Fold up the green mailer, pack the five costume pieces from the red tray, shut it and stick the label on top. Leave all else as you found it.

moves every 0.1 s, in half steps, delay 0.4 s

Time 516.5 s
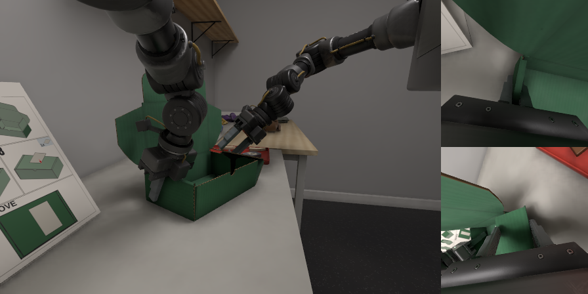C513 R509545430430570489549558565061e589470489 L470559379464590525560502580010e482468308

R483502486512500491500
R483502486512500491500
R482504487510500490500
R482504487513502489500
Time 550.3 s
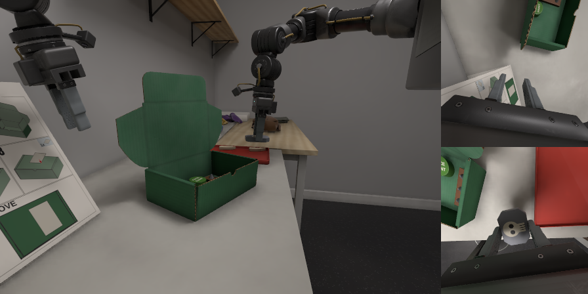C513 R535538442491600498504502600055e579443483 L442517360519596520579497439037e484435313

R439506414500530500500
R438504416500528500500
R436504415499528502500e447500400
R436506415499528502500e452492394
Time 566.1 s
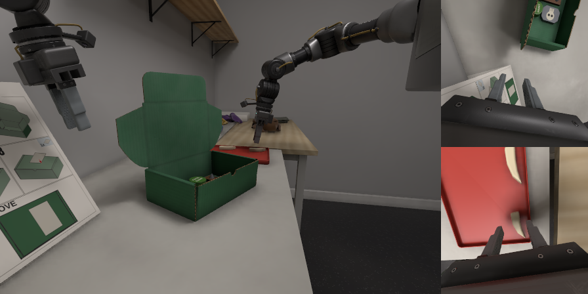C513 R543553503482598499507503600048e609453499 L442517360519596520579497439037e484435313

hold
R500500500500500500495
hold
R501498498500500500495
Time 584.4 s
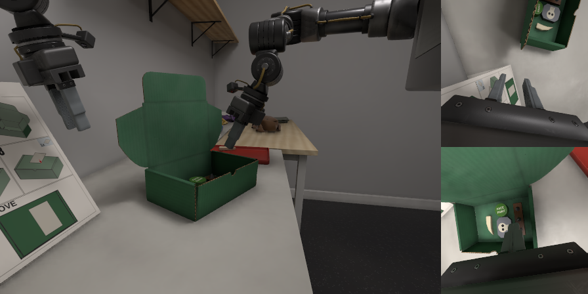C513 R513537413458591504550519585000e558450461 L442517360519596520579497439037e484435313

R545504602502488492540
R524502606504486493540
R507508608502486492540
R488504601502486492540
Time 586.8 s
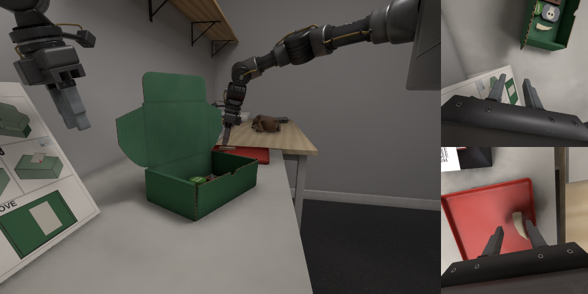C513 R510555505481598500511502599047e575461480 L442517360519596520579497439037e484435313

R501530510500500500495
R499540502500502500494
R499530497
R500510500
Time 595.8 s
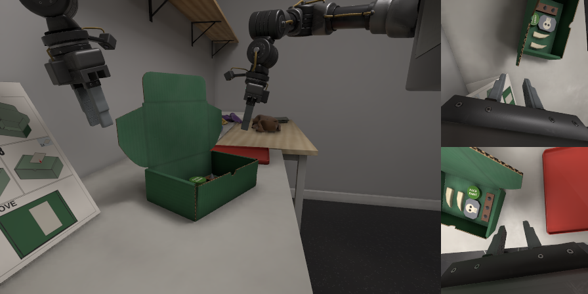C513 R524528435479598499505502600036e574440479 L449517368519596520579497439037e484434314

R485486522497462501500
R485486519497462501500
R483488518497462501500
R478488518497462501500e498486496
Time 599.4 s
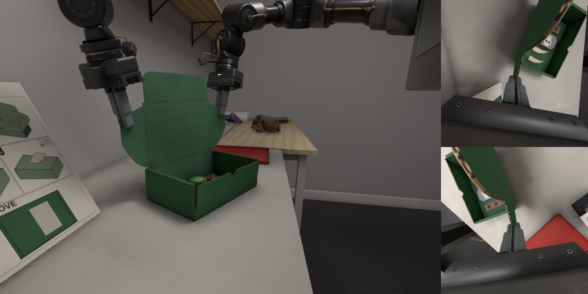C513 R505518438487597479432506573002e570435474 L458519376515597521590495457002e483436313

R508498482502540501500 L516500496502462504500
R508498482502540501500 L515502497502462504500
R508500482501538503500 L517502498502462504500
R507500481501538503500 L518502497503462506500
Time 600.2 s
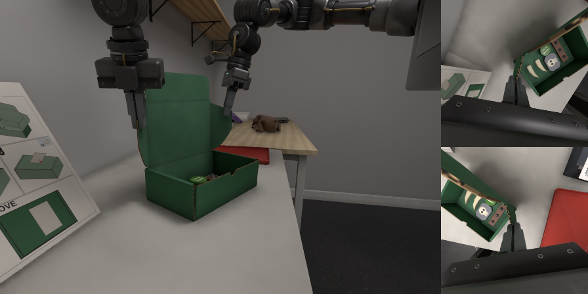C513 R509518432476597494481502598002e571436475 L465519374497596526599500510002e481439298

R501502478499538506500e477472464 L519506504506462506500
R501502478500538507500e475476460 L520504502506462506500
R501502478500538507500e474478457 L520504505506462506500
R499502478499538509500e475476456 L519506507506462506500
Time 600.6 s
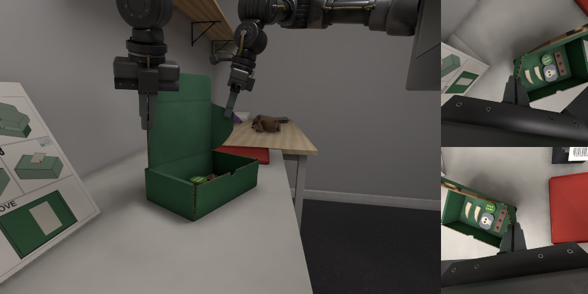C513 R510519428472596503510499600002e567436471 L470519374486595527593503538002e481440297

R498502480498538511500e476480454 L517506507509464505500e504488530
R496502479498538511500e474478448 L516506509509464505500e509474537
R495502481498538511500e476476445 L516506509509464505500e508478542
R494502483500534512500e479474444 L516506509509466505500e508484542
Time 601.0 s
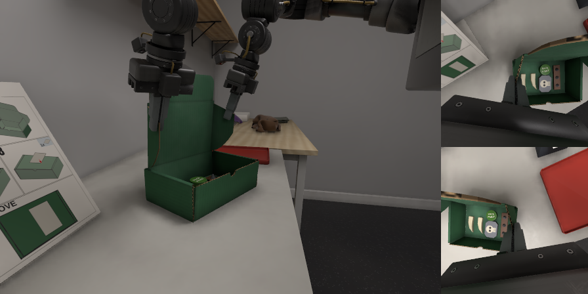C513 R511519423469594514537499593002e562431462 L473520375476594526578503562002e481441299

R495500488499520509500e489482463 L509506505505478503500e506490529
hold
hold
hold
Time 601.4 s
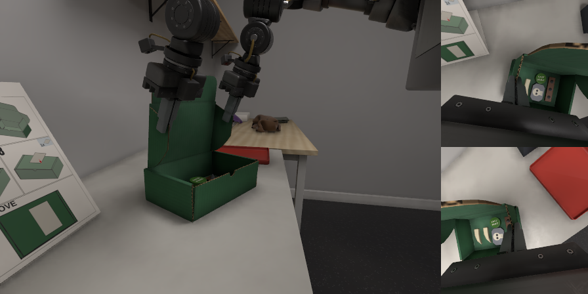C513 R510520420468592523562501579002e556426451 L477521377466591524558500581002e482438305

R514508487501500510508 L515514490503500506508
R529520478505498515500 L528526479507502511500
R539532472507496516500 L534538473509504512500
R537540473508494514508e473518438 L531544479511506513508
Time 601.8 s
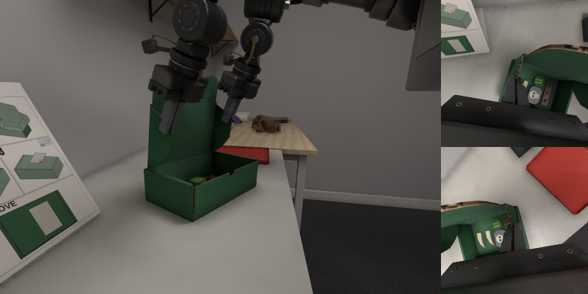C513 R510521419468591526566502575002e555424446 L477521377464590524553499585002e483436308

R530548480511494513500e470516420 L525548480510508515500
R523552488514494512500e469532418 L521548480507508516500
R518552492514494512508 L516550484506508517500
R516550493512494511500 L513550489505504515500
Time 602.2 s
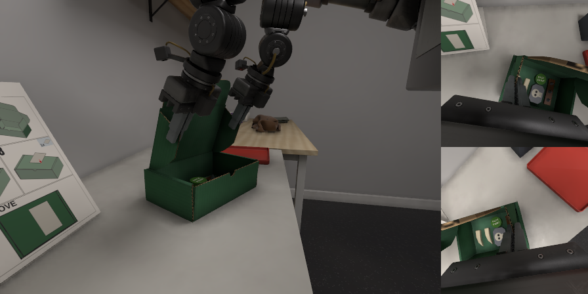C513 R515525415459586529565505576003e552426441 L483526373457585530554498584004e482440307

R509544496510496510500 L513546494506502513500
R505536499508498509500 L509538496507502511500
R501524498 L505524499
R501508498501500503500
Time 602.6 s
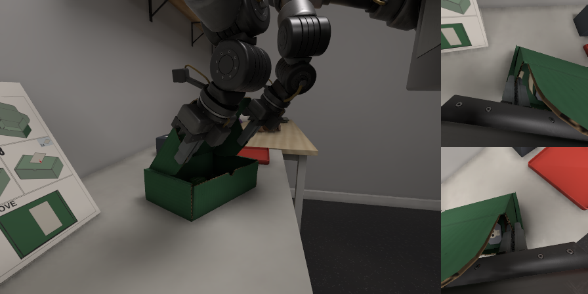C513 R520535412449579536561504579004e546432425 L487536369449577538559499581004e481450307

hold
R500502500500498500527 L499502502497500501527
hold
R500500500500500500500
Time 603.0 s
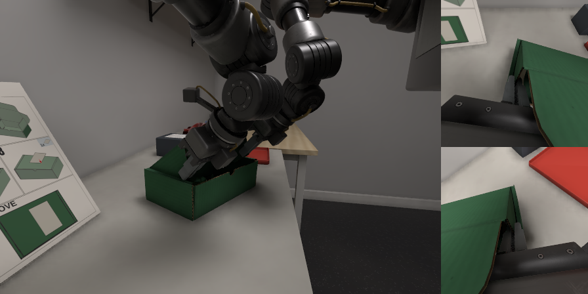C513 R521542411445574539560503580003e543441415 L488542368445572542559499580003e481460309

hold
hold
hold
R500500500
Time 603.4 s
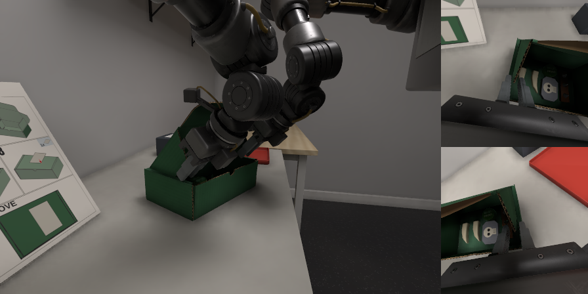C513 R521542411444574538560503580028e543442415 L488542368444572541559500580023e481460309

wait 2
R530492520488500489510 L485490466494500487510
R560482539477500480500 L471480435485502473500
R570472547470502476500 L464474426484506468500e498452344
R565468544470504476529 L464474435483508465500
R542454540472514481500 L448476466485506466500
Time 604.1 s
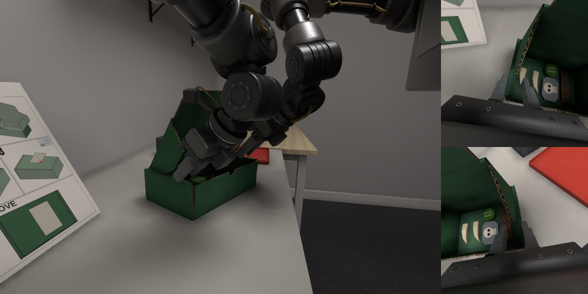C513 R521542411444574539560503580030e543442415 L488542368444573541559500580030e481460310

R517442531473522487500e573436602 L434480503487504467500
R496434523474530492500e566434573 L421486533486504469500
R486432517477532496500e560440553 L419492553486504471500
R483432513479534497500 L421496561487504474500
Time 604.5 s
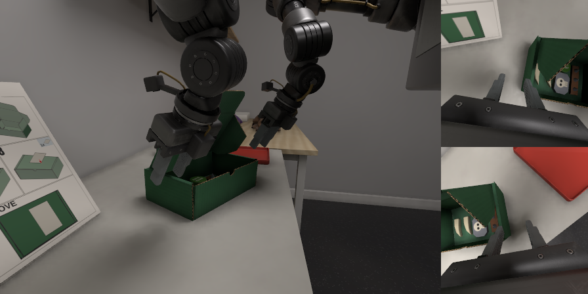C513 R534537420458587525562508578054e551432443 L481538354462587533561497579040e481451282

R486432513480534495500 L425498563489504475500
R488432509481534496500 L436496574492502474500
R485436505480536498500 L456498585492502474500e521504655
R479442500482536499500 L495502596495502481500e530502644
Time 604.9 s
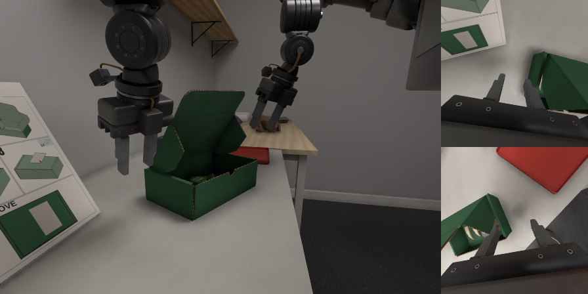C513 R534524425467593516577517562066e564419460 L466535359484596525562490578040e481446286

R473446494484536500500 L531504603498502487500e534512621
R471452483488536500500 L552510594501500491500
R467460469490538501500 L556518583504500493500
R465474457492538502500 L557532574505500496500
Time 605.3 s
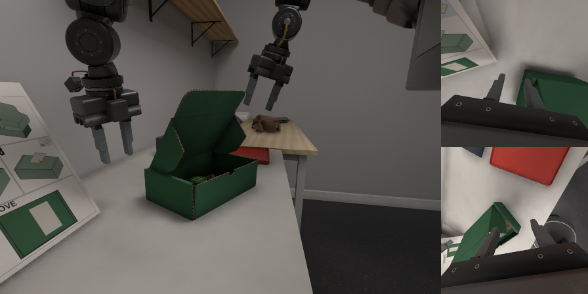C513 R531510427473596510590522538066e574410465 L452535374504598518562483577040e482447312

R460480449494538503500e466486446 L559546571505500496500
R458486446495538504500e461488436 L562562561
R458490441495538504500e458494429 L560568548
R458490437495538504500 L540546527500500500500
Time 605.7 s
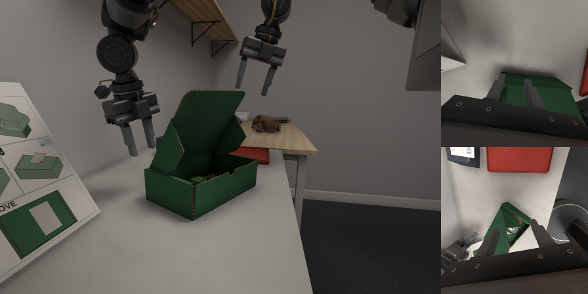C513 R525500424475596507596525510066e575405462 L461537395512598518561478576040e489450334

R455488437497540505500 L513516510
R454488439497540505500
R456492440497538505500
R456492440497538505500
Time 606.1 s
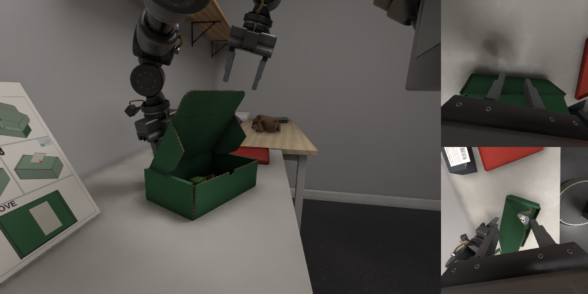C513 R517496412475596510595527482066e567403449 L474549408514597520561476576040e494459343

R458492446498536503500
R472494465498522503500
R491498488499508502500
hold
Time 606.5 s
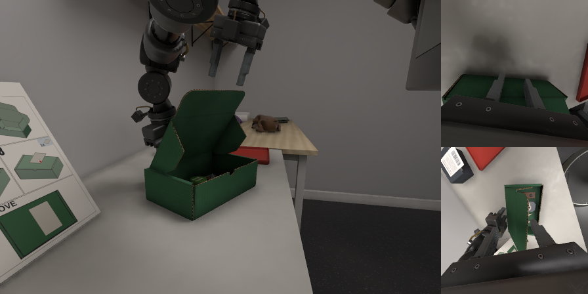C513 R507494399475596515584529455066e559404433 L475551409514597520561475576040e495461344

R502500504
hold
hold
R499500497 L499500497
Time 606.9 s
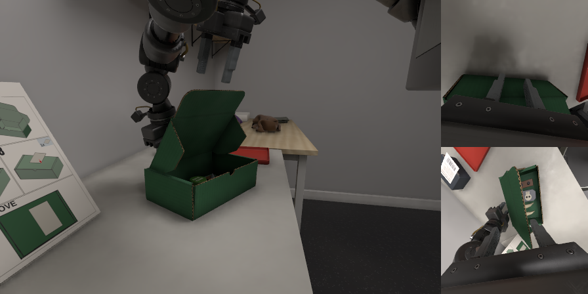C513 R501493391477596518575529440066e555406423 L475551409514597520561475576040e495461344

R498500499 L499498497
hold
hold
hold
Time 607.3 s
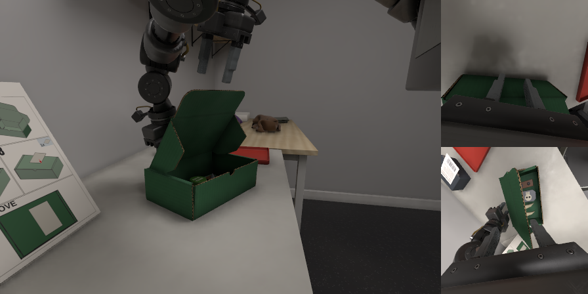C513 R502493392477596518575529440066e555406423 L475551409514597520561475576040e495461344

R490512510 L505500496
R482524520 L511498493
R485524514e494512503 L511498493
R495518504 L510500494
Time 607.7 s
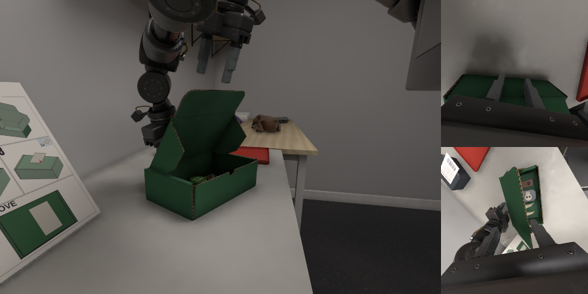C513 R501493391477596518575529440066e555406423 L475551409514597520561475576040e494461344

R511520493 L507500495
R521528487
R521532484
R518534485
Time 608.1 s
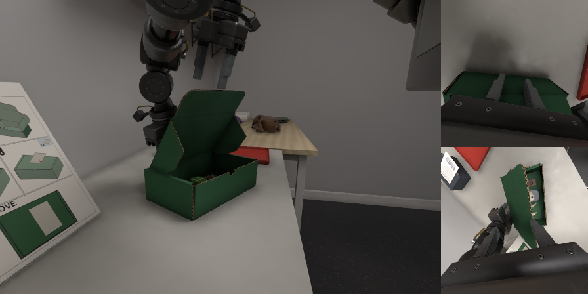C513 R499497394477596518575529440066e554409423 L477550408514597520561476576040e493460341

R512536486
R508540491
R503542495
R500546500
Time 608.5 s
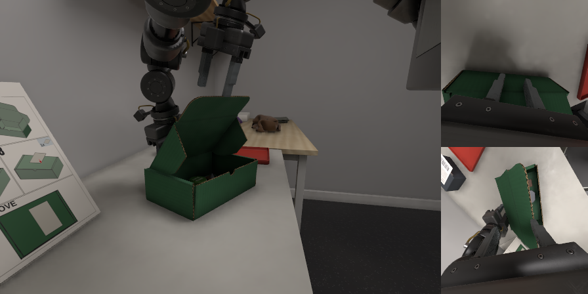C513 R502501391477596517575529440066e553411423 L477550407514597520561476576040e492460341

R496550502503500506500
R495552501505500507500
R498554499507500508500e486530480
R501554498507500511500e487528474
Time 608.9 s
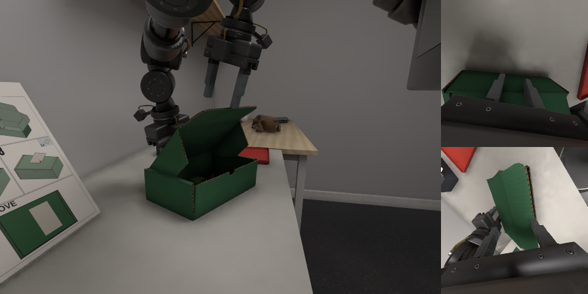C513 R506507388478596517575527440068e551415423 L477550407513597521561476576040e492460341

R496548502507500511500
R489542507508500509485
R488534509507500508500
R491528508
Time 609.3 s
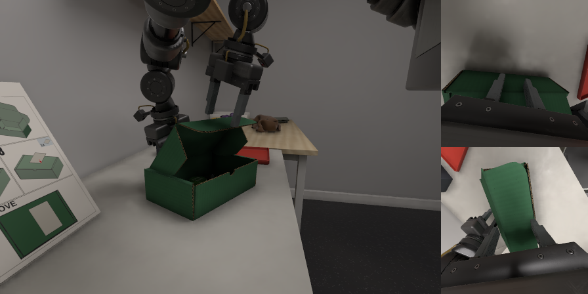C513 R507518388476595518575530441066e548421421 L477550407514597520561476576040e492460340

R490528510504500505500e491532499
R488528514506500506500e490542506
R492520509504500505500e493532505
R496508507
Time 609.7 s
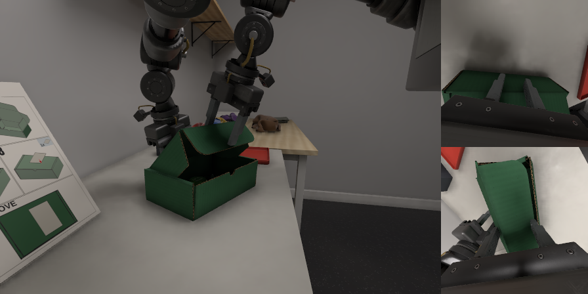C513 R505526389470593523572538442058e546426417 L477550407514597520561476576040e492460340

hold
hold
R499512502502500504500
R502522501506500506500
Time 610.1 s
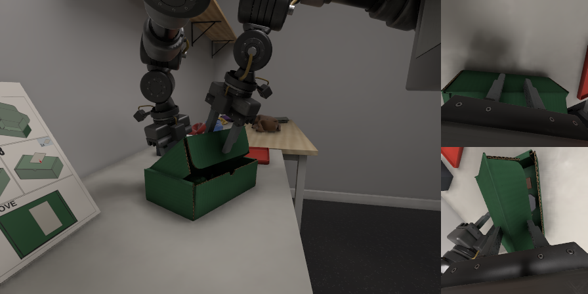C513 R503531390467591525571542444052e545433418 L477550407514597520561475576040e492460340

R504526498
R506526497499502497500
R506522497493502492500
R506516497489500487500
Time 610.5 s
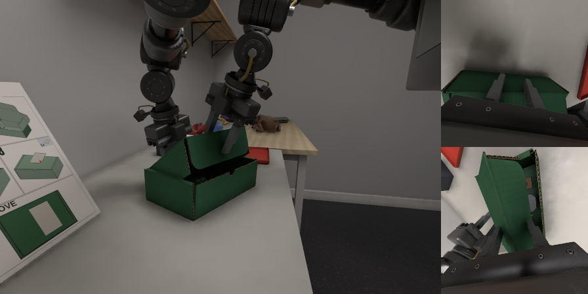C513 R503532390466590526571543444052e545433418 L477550407514597520561476576040e492460340

R507512495486500485500
R510510490485500482533
R522510482486500485500
R529510478490500490500
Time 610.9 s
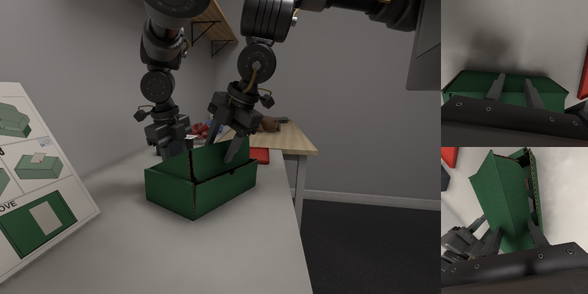C513 R505536389467590526571543444053e544437417 L477550407514597520561475576040e492460340

R524514482
R514518487
R508524491
R507528492
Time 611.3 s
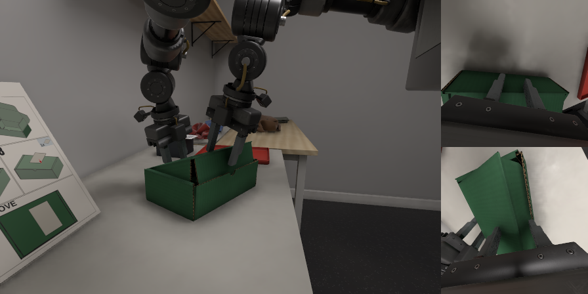C513 R507538387476596518575529441066e544439422 L478551407514597520561475576040e492460340

R506528494
R505526496
R502520497e498530503
R501516498e499526509
